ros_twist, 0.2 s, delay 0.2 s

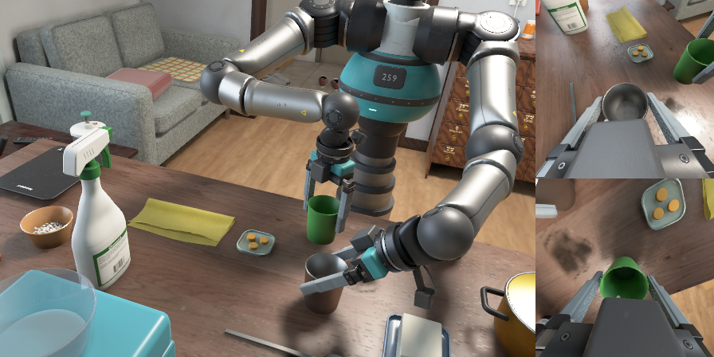R 319 -65 783, -1 0 -100, -51 -86 1, 80. L 498 -30 794, -18 -68 -71, -97 26 -1, 80. Camera 1043 28 1292, -82 -25 -51, -32 94 6

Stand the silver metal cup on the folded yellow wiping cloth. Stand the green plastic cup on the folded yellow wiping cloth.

right_twist: {linear: {x: -0.002, y: 0.000, z: 0.000}, angular: {x: 0.00, y: 0.00, z: 0.00}}
right_gripper: {position: 0.077}
left_twist: {linear: {x: -0.001, y: -0.001, z: 0.003}, angular: {x: 0.00, y: 0.00, z: 0.00}}
left_gripper: {position: 0.077}
